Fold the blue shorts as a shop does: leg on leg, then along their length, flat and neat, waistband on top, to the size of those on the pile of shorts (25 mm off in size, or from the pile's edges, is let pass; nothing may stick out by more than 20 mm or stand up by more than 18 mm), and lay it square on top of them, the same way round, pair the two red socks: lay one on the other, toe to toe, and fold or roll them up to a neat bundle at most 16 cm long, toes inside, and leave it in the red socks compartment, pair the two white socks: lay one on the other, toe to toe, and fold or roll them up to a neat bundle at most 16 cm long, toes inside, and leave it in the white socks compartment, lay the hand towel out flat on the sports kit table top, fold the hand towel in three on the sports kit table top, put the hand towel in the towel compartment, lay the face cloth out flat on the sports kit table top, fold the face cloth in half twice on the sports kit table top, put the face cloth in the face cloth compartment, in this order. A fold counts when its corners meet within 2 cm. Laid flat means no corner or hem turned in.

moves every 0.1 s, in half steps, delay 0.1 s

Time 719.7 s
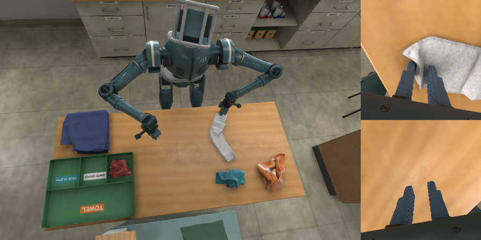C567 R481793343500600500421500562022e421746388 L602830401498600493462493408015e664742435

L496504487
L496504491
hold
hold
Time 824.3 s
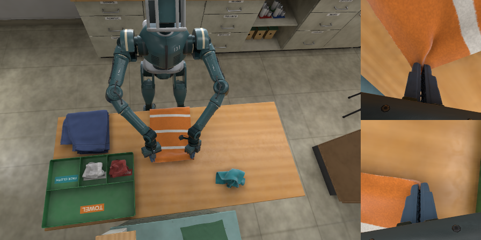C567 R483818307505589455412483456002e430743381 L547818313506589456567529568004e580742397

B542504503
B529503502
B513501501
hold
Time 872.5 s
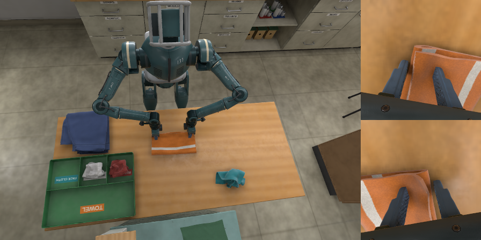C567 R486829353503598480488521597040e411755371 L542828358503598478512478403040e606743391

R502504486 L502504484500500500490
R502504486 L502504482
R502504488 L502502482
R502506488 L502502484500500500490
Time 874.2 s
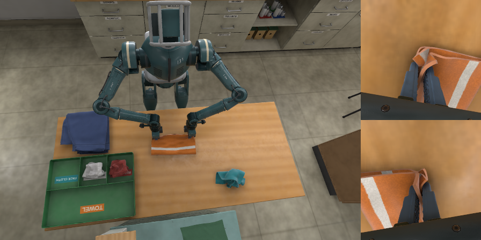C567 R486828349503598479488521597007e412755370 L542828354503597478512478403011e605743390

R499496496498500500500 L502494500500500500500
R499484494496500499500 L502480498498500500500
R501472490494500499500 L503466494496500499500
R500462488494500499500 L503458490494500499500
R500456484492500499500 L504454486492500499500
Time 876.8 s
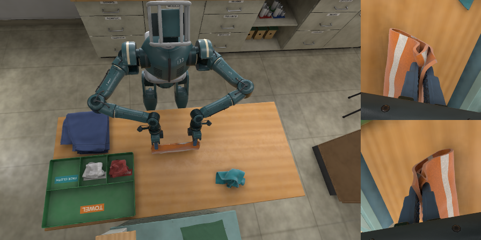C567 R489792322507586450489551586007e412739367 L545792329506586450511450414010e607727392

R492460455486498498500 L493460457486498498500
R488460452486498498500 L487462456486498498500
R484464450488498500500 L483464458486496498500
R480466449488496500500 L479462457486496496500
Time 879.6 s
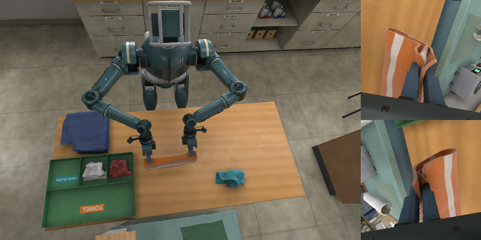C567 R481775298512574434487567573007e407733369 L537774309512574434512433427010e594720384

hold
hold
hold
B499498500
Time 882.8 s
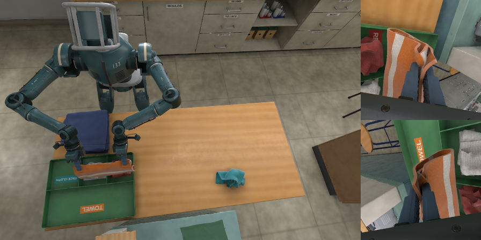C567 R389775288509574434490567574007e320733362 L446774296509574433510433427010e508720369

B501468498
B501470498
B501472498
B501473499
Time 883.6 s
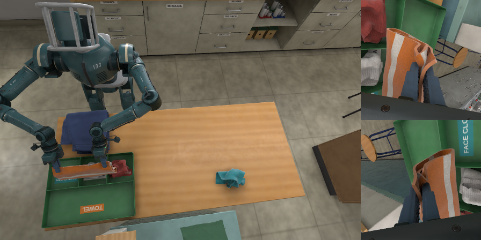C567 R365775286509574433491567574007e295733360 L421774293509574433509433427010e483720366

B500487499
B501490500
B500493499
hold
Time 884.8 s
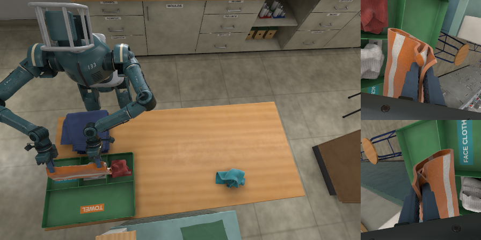C567 R359775285508574433491567574007e288733360 L415774292508574433509433427010e476720365

hold
hold
hold
hold
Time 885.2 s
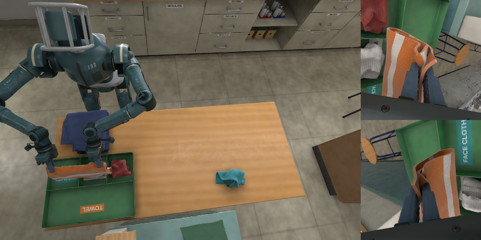C567 R359775285508574434491567574007e288733360 L415774292508574433509433426010e476720365

hold
hold
R501500486496500500500 L503500484496500500500
R502500468492500499500 L504502468492500499500
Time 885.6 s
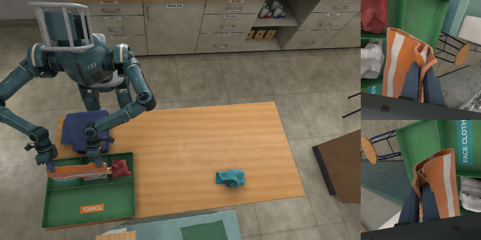C567 R359775285508574434491567574007e288733360 L415774292508574433509433427010e476720365

R504502452488500499500 L503504454488500497500
R506502442486500499500 L502502446486500497500
R506502440484500499500 L502502442484500497500
R506502440484500497500 L506502440484500499500
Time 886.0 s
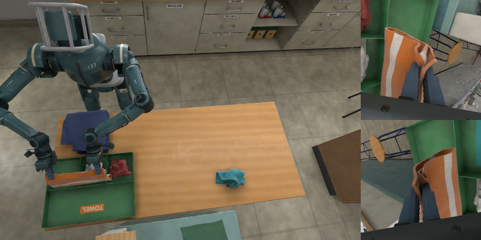C567 R360775275509569428491573568007e292735358 L416774282509569428508427432010e473723363

R504502440484500497500 L505502438484500499500
R504502440484500499500 L504502440484500499500
R504504440484500499500 L504502440484500497500
R506506440484500499500 L508502440484500499500
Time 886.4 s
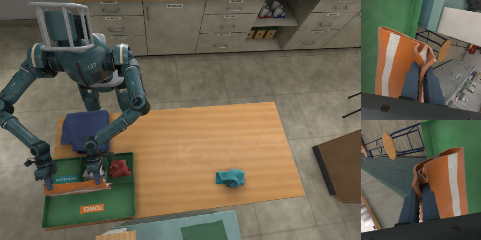C567 R361776262510561421492579560007e297738355 L417775270510561421508420440010e468726361

R508504440484500497500 L508506440484502499500
R510504441482500497500 L509506438482502497500
R510504441482500499500 L509506438482500497500
R508504440482500499500 L507504438482500499500
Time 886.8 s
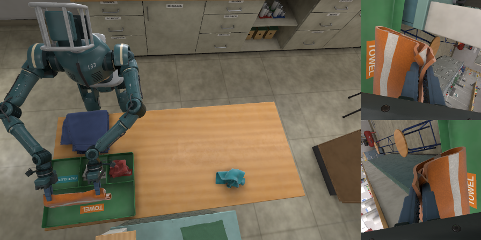C567 R362777250511552415494586551007e305741353 L418777257511552415506414449009e463731359

R510504443482500497500 L506504440482500499500
R510504443482500497500 L506504442482500499500
R508504444482500499500 L506504446482500499500
R508506452484500499500 L506504452484500499500
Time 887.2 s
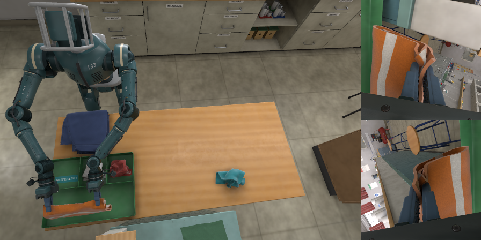C567 R364778237511541410495591541007e316745350 L420778245511541410505409459009e453737357

R507504460488500499500 L505504460488500497500
R504500468490500499500 L502502470490500497500
R501498482 L501500484
hold
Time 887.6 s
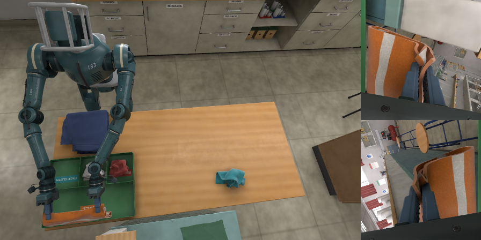C567 R365779230511534407495594534006e330747350 L421779237512534407504406466009e441743357

hold
hold
L502500498498500500500
hold
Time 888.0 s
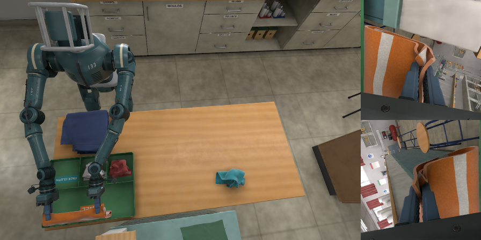C567 R365779229511534407495594534006e331747350 L421779237512534407504406466009e440744357

R500500498 L500498500
R500498498
hold
L500500500
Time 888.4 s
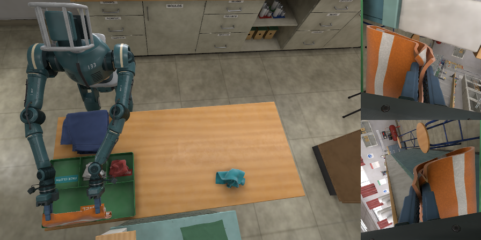C567 R365779229511534407495594534006e332747350 L421778237512534407504406467009e440744357

R500500498
hold
hold
hold
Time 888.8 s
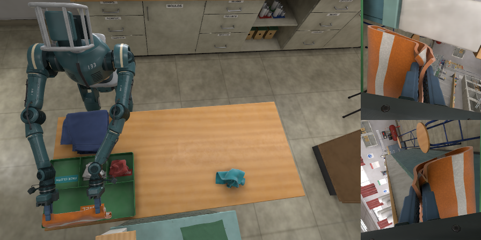C567 R365779229511534407495594534006e332747350 L421778237512534407504406467009e440744357

R500504500 L500504500
R500518500e498516500 L500518500e496516500
R500536500e500534500 L500536498e496534500
R498550498498500500500e502548500 L500548498e496548500
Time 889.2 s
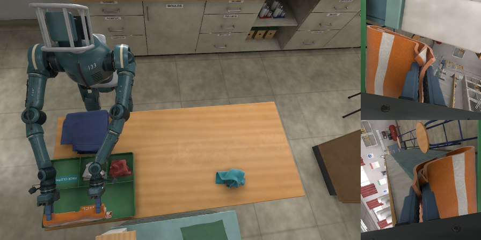C567 R365782229511534407495594534006e332749350 L421781237512534407504406467009e440745357

R498552498e508550501 L500554498e494552502
R500548500e506546500 L500548500e496548502
R500542500e502542500 L500542500e498542500
R500534500e498538500 L500532500e504536498
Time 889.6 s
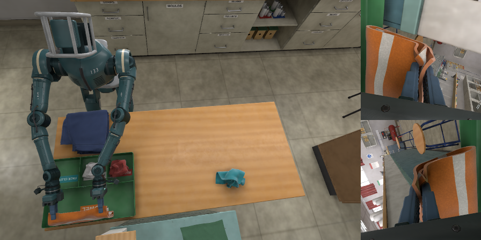C567 R365792229511534407495594533006e333759350 L421792237511534407504406467009e439756357

R498522500e494532498 L500522500e508530499
Re494516496 Le506514496
hold
hold
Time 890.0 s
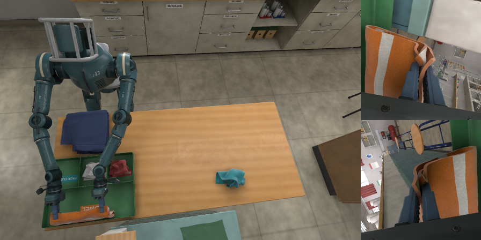C567 R365796229511534407495594533006e332765350 L421796237512534407504406467009e440761357

hold
hold
hold
hold
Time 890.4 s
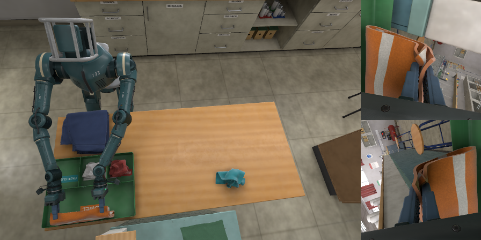C567 R365796229512534407495594533006e332765350 L421796237512534407504406467009e440761357

hold
R500500498
hold
R498504500500500500500 L500504500
R496514502502500500500 L500514500500500500500
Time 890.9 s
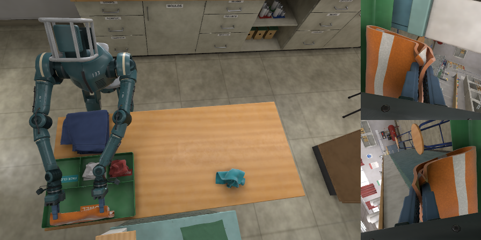C567 R365796229512534407495594533006e332765350 L421796237512534407504406467009e440761357

R494524504504500500500 L498524502504500500500
R493532508510500501500 L498530502510500501500
R491532513516502501500 L499532508516500501500
R493528519524502502500 L499532520524498504500
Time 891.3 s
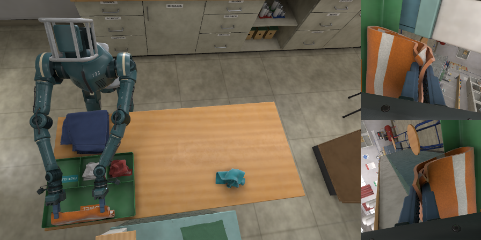C567 R364801230512538408495593537006e332766350 L420800237511537408504407463009e437763358

R496526526530500504500 L500530528530498504500
R494526532532500504500 L500528532532500504500
R493528534530500504500 L499528534530500502500
R494526532526500504500 L497526534526500502500
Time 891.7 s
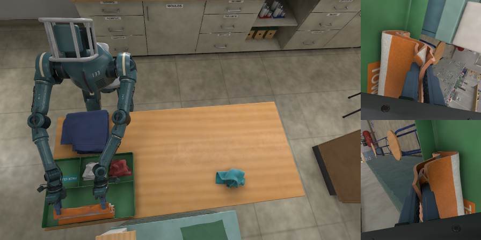C567 R363807235510555417494584554006e329764350 L420807242510554417507416446009e439763357

R494526532524500504500 L497526534524500504500
R494526532524500504500 L498524532524500504500
R493526534524500502500 L500524532524500502500
R493528534524500502500 L498524532524500502500
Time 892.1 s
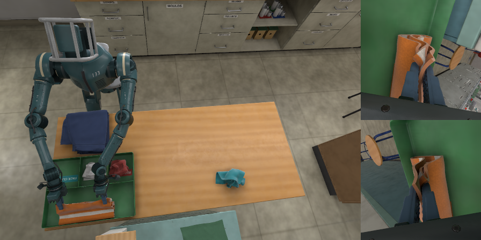C567 R363812241509567426492574566006e327764350 L419812248509566426508425434009e443762357

R493530534524500504500 L498524532524500504500
R494528532524502504500 L498526532524498504500
R496526530522502504500 L498524530522498502500
R496524526518500503500 L498522526520500501500
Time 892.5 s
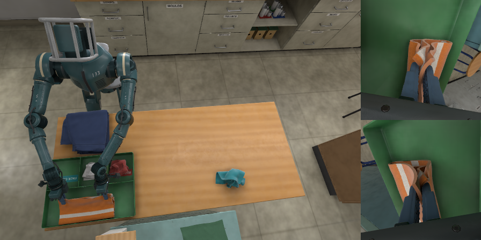C567 R362818249508580440490561579006e326764350 L418818255507579439510439421009e443762357

R496520522516500503500 L500520522516500501500
R497514518514500501500 L501516518512500501500
R497508514510500501500 L501512514510500501500
hold
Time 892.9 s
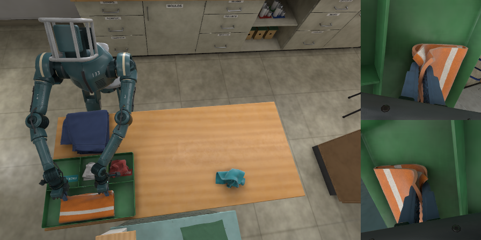C567 R361823253507586449490551585006e328765350 L418822260506585449510448415009e442763357

hold
hold
hold
hold
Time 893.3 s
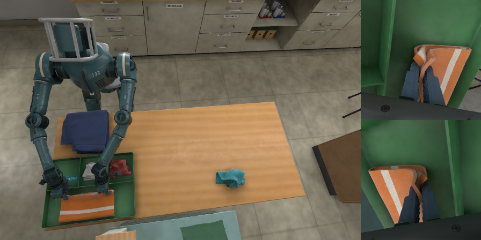C567 R361823254507587451490550586006e327765350 L418822261506587450510450414009e441763357

R498504502502502502500 L498502504502500500500
R498508506504502502500 L498504506504500500500
R500510506504502502500 L497506508504498500500
R500508506504500502500 L495506508504498500500
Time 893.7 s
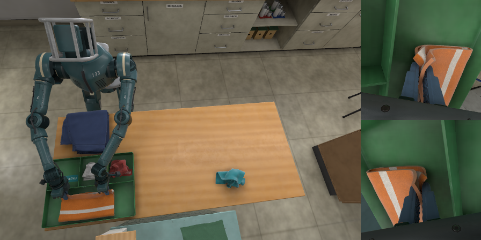C567 R361824255506587452490548587006e328765350 L418823261506587452510451413009e441763357

R500506504504500502500 L498506504504500500500
hold
hold
hold
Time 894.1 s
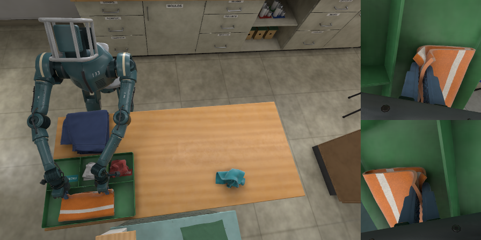C567 R361825255505588453490547588006e329765350 L417824262506588453511453413009e440764357

L500498502502500500500
hold
R502500500502500500514 L500500500502500500514
L500502500500500500513
hold
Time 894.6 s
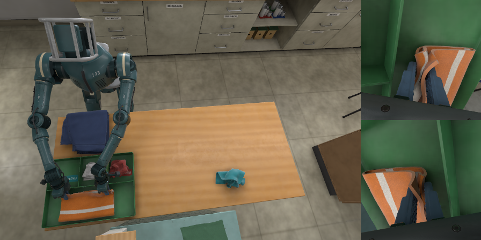C567 R361825255505588454489547588017e330765350 L417824262506588454511453412021e439763357

hold
hold
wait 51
L502498500
hold
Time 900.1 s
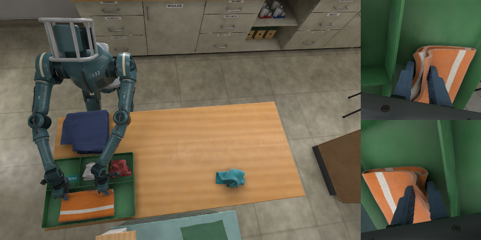C567 R361825255505589454489546588020e330765350 L417824262506588453511453412022e440764357

hold
hold
R498500502 L498500500502500500500
R498498506504500500500 L500500504504500500500
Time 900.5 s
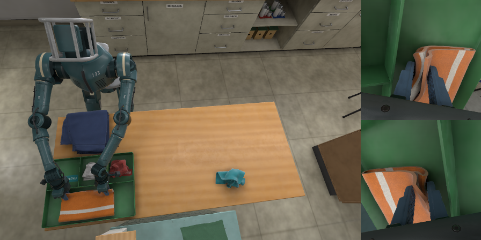C567 R361825255505589454489546588020e330765350 L417824262506588453511453412022e440763357

R497496510506500500500 L497500510508500501500
R501494512508498501500 L499498510508500501500
R497494512508500501500 L497494510508500501500
R497492510508500501500 L499494508508500501500
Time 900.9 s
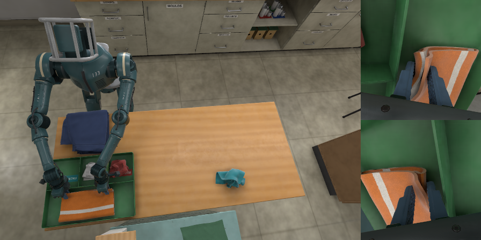C567 R361824257505591458489542590020e329764350 L417824264506591458511458410022e438763357

R497490508506500500500 L499492508508500501500
R499490508506500500500 L499492508
R500490506504500500500 L500492506504500500500
R502488504 L502492504
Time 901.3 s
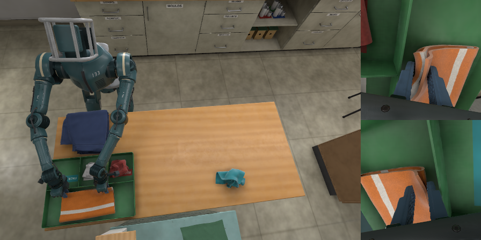C567 R360822259505592462489538592020e330763349 L417822265505592462511462408022e436762357

R500490502502500500500 L498490504502500500500
R498490502 L500488504502500500500
R502488504502500500500 L500488504
R500488506502500500500 L500488504502500500500
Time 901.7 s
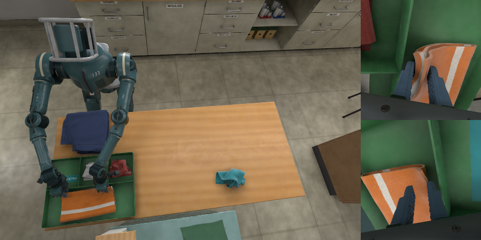C567 R360820259505593463489537592020e329762349 L417820266505593464511463408022e437761357

R500490506502500500500 L500490504
R500490504502500500500 L498490506
R500488504 L500488506502500500500
R500488504502500500500 L500488504
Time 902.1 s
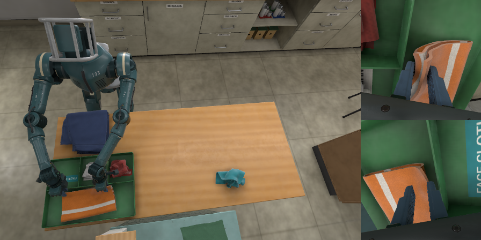C567 R360818261505593465489536593020e328760349 L416817267505593464511464407022e440759357

R498488504 L500488504
R500490504 L500490504
R500490504 L502490502502500500500
R500488504 L500490502
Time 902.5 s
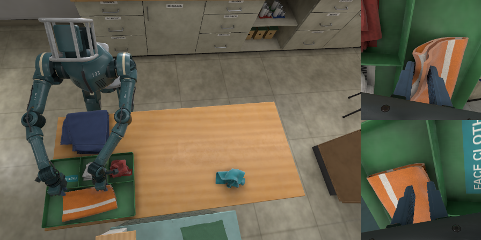C567 R360815261505594465489535593020e326759349 L416815268505594465511465407022e442758357

R500488502502500500500 L498488502
R500488500 L500488502
R502488498 L500488500
R500488498 L500490500
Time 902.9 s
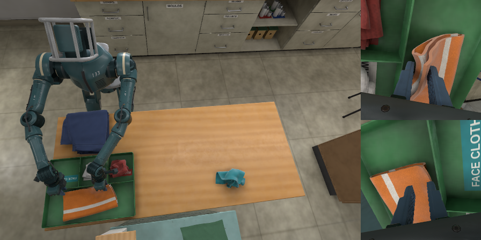C567 R360813262504594466489534593020e326758349 L416813268505594466511466407022e442757356

R500490500 L498490500
R500490500 L500490498
R500490498 L500490498
R502488498 L500488498
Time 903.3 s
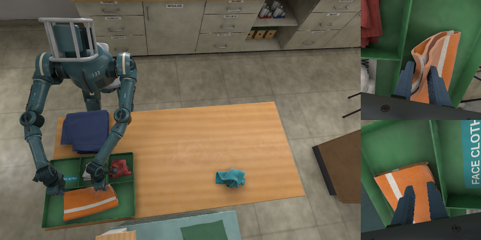C567 R360810261505594466489534593020e326757349 L416811268505594466511466407022e442756356

R502488498 L500488498
R500490498 L500492498
hold
hold
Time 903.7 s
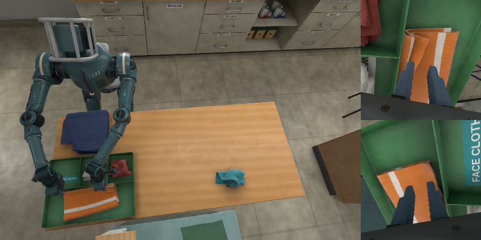C567 R360808261505594466489534593020e327756349 L416809267505594466511466407022e441754356

hold
hold
hold
hold
